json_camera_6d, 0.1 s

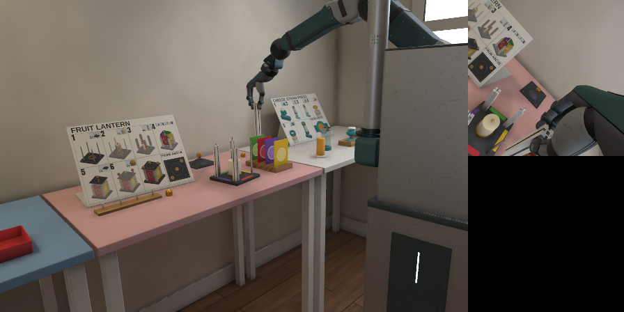R 88 -198 1382, 5 97 24, -70 -13 70, 14, tips 15 32 125, 21 61 126, 4 60 126. Base. Camera 437, -4 -97 -24
{"arm": {"position": [0.088, -0.198, 1.382], "rotation": [-0.709, 0.199, -0.677, -0.704, -0.135, 0.698], "gripper": 0.014, "thumb": [0.015, 0.032, 0.125], "index": [0.021, 0.061, 0.126], "middle": [0.004, 0.060, 0.126]}, "base": [0.000, 0.000, 0.000]}

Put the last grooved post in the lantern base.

{"arm": {"position": [0.088, -0.198, 1.383], "rotation": [-0.709, 0.202, -0.675, -0.703, -0.134, 0.699], "gripper": 0.000, "thumb": [0.016, 0.039, 0.123], "index": [0.021, 0.056, 0.125], "middle": [0.004, 0.057, 0.125]}, "base": [0.029, 0.000, 0.026]}
